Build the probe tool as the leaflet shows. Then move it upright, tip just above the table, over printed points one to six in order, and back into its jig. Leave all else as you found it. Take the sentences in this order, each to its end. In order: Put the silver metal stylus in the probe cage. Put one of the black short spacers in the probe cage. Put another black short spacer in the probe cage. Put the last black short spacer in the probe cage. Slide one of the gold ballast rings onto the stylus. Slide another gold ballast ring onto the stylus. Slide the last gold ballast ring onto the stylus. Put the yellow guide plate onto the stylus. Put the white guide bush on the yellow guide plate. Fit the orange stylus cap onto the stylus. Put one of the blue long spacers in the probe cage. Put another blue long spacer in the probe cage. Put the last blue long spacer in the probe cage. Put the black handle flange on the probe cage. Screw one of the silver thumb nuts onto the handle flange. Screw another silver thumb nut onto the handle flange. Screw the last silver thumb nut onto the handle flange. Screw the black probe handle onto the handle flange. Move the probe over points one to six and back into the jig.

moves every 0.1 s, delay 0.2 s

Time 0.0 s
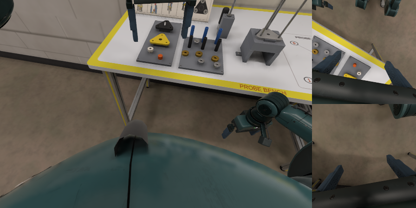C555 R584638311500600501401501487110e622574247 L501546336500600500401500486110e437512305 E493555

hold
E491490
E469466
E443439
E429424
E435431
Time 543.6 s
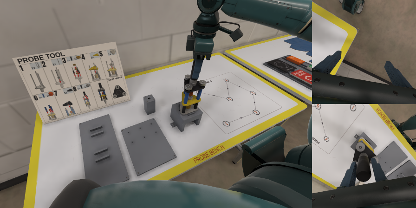C546 R534569357499600500495500400036e597523320 L392596244501600500428500431110e379536171 E474546

R500500500500448500500
R500501500500449500500
R500500500501449500500e501499499
R501500500500448500500
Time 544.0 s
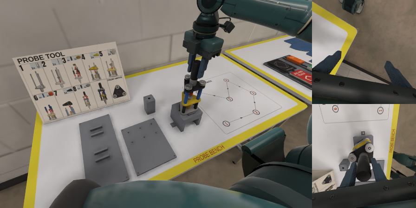C546 R533569358499600499566500425036e597523320 L392596244501600500428500431110e379536171 E474546

R501499500500448500500
R500500500500448501500
R500501500500451501500
R500500500500455500500e500498500
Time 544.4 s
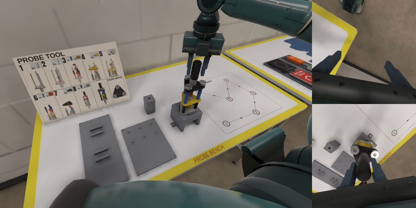C546 R533569358500600499600500492036e597524320 L392596244501600500428500431110e379536171 E474546

R500500500500464500500
R499500500500475500500
R500500500500485500500
hold
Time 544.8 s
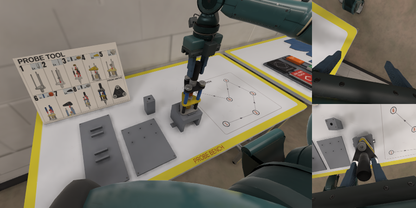C546 R533570358500600499587501550036e597524320 L392596244501600500428500431110e379536171 E474546

R500500500
hold
R500500500500500500464
hold
hold
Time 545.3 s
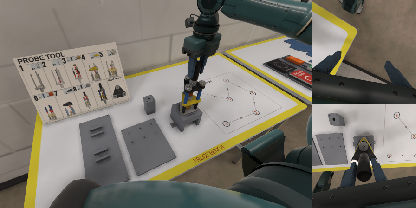C546 R533570358500600499582501557036e597525320 L392596244501600500428500431110e379536171 E474546

hold
hold
hold
R500500500500507500500
R500500500500515500500
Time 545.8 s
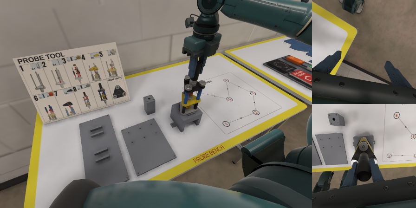C546 R533570358500600499582501558028e597525320 L392596244501600500428500431110e379536171 E474546

R500500500500525500500
R500500500500534500500
R500500499500541500500e500497499
R500500499500546500500
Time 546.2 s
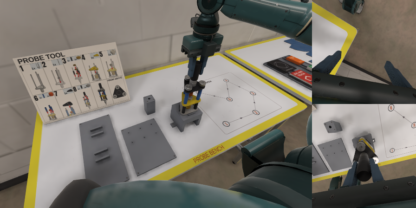C546 R533570358500600499594501533028e597525320 L392596244501600500428500431110e379536171 E474546

R500500500500548500500
R500500500500548500500
R500500500500549500500
R500500500500547500500e500496500
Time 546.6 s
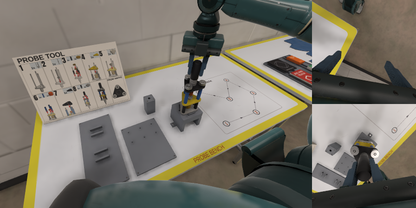C546 R533569358499600500597501475028e598524320 L392596244501600500428500431110e379536171 E474546

R500500500500535500500
R501500500500487500500 Le500502500
hold
hold
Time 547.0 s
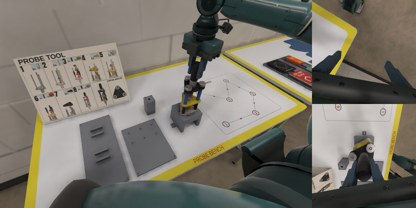C546 R533570358499600500564501423028e598524320 L392597244501600500428500431110e379536171 E474546

R500500500
hold
R500500500500500500500
R500500500500504500500
R501500500500508500500
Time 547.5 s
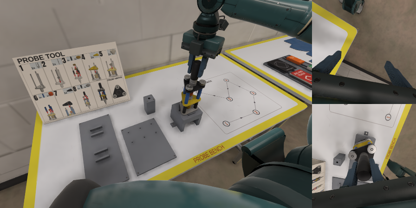C546 R533569358499600500578501438028e597524320 L392596244501600500428500431110e379536171 E474546

R500500500500509500500
R500500499500510500500
R500500499500510500500
R500500500500510500500
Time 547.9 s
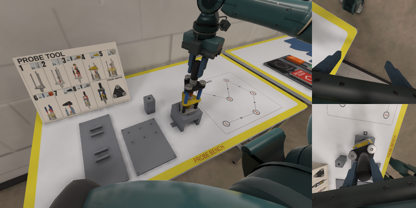C546 R533569358499600500573501432028e597524320 L392596244501600500428500431110e379536171 E474546

R500500500500511500500
R500500500500511500500
R500500500500511500500
R500500500500510500500
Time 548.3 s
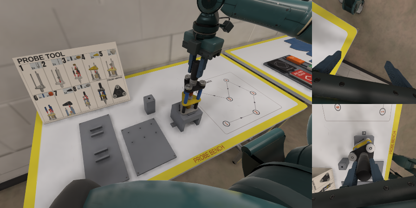C546 R533569358499600500562501421028e597524320 L392596244501600500428500431110e379536171 E474546

R501500500500507500500
R501500500500505500500
R501500500500505500500
R501500500500505500500
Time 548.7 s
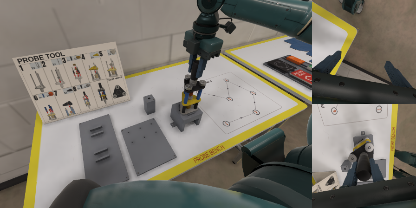C546 R533569358499600500553501415028e597524320 L392596244501600500428500431110e379536171 E474546

R500500500500504500500
R500500500500505500500
R500500500500508500500
R501500500500510500500
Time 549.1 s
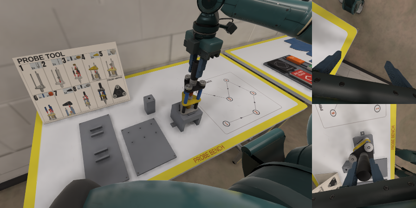C546 R533569358499600501549501413028e597524320 L392596244501600500428500431110e379536171 E474546

R501500500500510500500
R501500499500509500500
hold
hold
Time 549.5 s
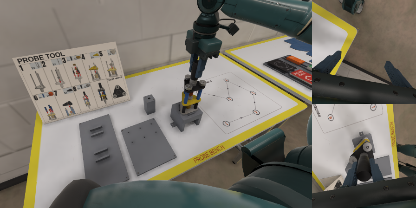C546 R534569358499600501537501407028e597524320 L392596244501600500428500431110e379536171 E474546

R500499500
R500497500499499500500
R500494500
R500491499500498500500
R500487498
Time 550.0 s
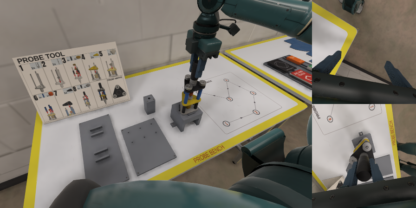C546 R534569358499600500535501406028e597524320 L392596244501600500428500431110e379536171 E474546

R499484498
R500481499
R500481500
R500483499
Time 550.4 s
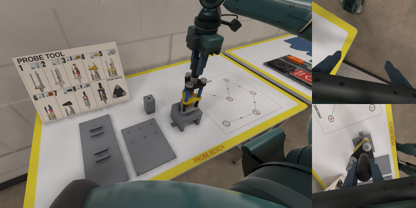C546 R534566357499600501537501407028e597523320 L392596244501600500428500431110e379536171 E474546

R500485499
R500484499e498492500
R499483500
R499483500
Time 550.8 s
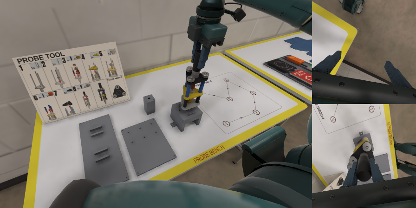C546 R534559357499600500537501407028e596522320 L392596244501600500428500431110e379536171 E474546

R500485499
R500485499
R500484500
R500484500
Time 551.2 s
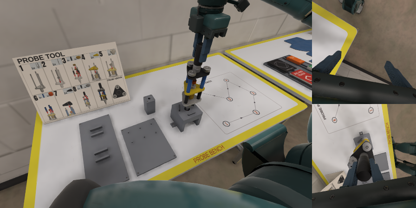C546 R534554357499600500537500407028e595519320 L392596244501600500428500431110e379536171 E474546

R500484500
R500485500
R499485500
R499488499
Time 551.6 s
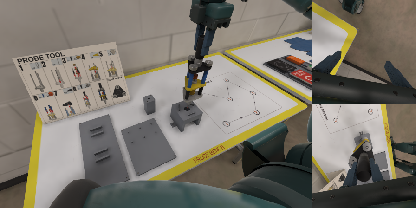C546 R534549357499600500537500407028e594518320 L392596244501600500428500431110e379536171 E474546

R500490499
R500492500
R500494500
hold
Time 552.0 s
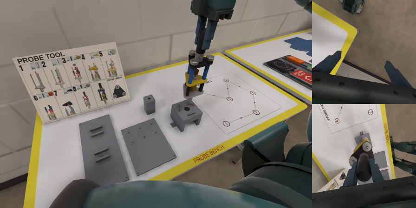C546 R534544357499600500537501407028e593516321 L392596244501600500428500431110e379536171 E474546

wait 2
R499497499
B500499500
R498497498 B500498500
R497497498 B500497500
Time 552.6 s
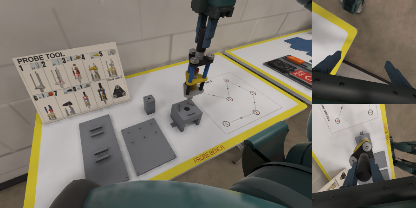C546 R534543357499600500537501407028e593516321 L392596244501600500428500431110e379536171 E474546

R496497498 B500496500
R495497497 B500495500
R495497497 B500494500
R494497497 B500493500
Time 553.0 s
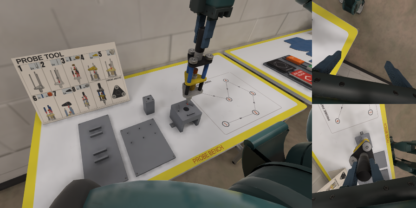C546 R533543357499600500537501407028e592516321 L392596244501600500428500431110e379536171 E474546

R493497496e497495500 B500493500
R492497495 B500492500
R492496495 B500491500
R491497495 B500490500
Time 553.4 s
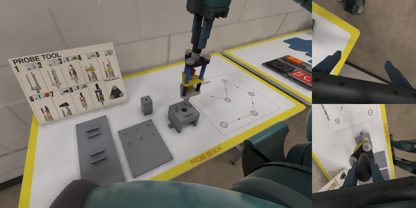C546 R530543356499600500537501407028e591515322 L392596244501600500428500431110e379536171 E474546

R491498495 B500490500
R490497495 B500489500
R489497494 B500488500
R488497494 B500487500
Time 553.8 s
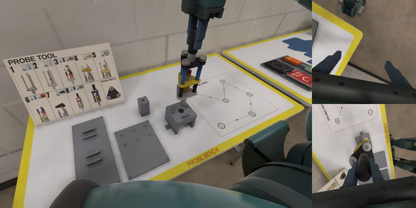C546 R527543354499600500537501407028e590513323 L392596244501600500428500431110e379536171 E474546

R488497494 B500487500
R487497494 B500486500
R487497493 B500486500
R487497493 B500485500
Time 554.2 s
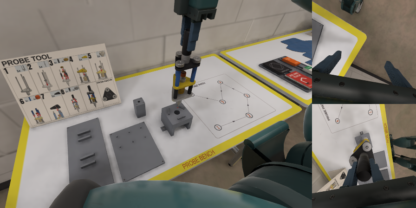C546 R521543351499600500537501407028e586512324 L392596244501600500428500431110e379536171 E474546

R487497493 B500485500
R486497492e491493502 B500485501
R485497492 B500484501
R485497492 B500483500
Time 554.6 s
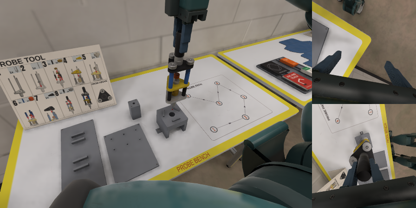C546 R516543349499600500537501407028e583511326 L392596244501600500428500431110e379536171 E474546

R485497493 B500483500
R485497492 B500483500
R484497492 B500483500
R484497492 B500483500
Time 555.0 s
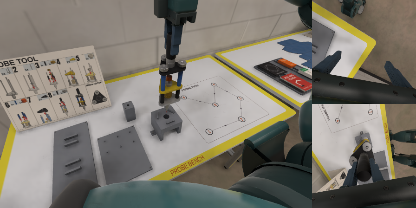C546 R510543346499600500537501407028e579509327 L392596244501600500428500431110e380536171 E474546

R484497492 B500483500
R484497492 B500483500
R484497492e488493501 B500482500
R484497491 B500482500
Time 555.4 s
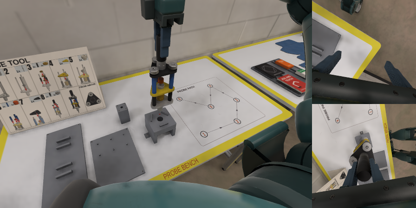C546 R502543342499600500537501407028e573508328 L392596244501600500428500431110e379536171 E474546

R485497491 B500482500
R485497492 B500483500
R484497492 B500483500
R484497492 B500483500
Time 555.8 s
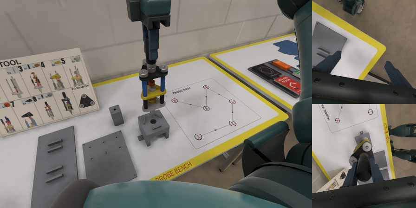C546 R496543338499600500537501407028e567505329 L392596244501600500428500431110e379536171 E474546

R485497492 B500483500
R486497493 B500484500
R486497493 B500484500
R485497492e487494500 B500484500
